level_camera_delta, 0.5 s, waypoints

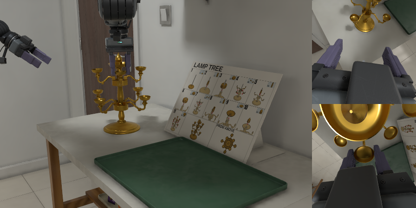R -135 202 1291, 0 100 0, 98 0 22, 44. L -454 174 1404, 81 59 -6, -8 0 -100, 94. Base. Camera 450, -1 25 97, 100 2 0

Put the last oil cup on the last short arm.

R500500501500500500513 L500500500 B500500500
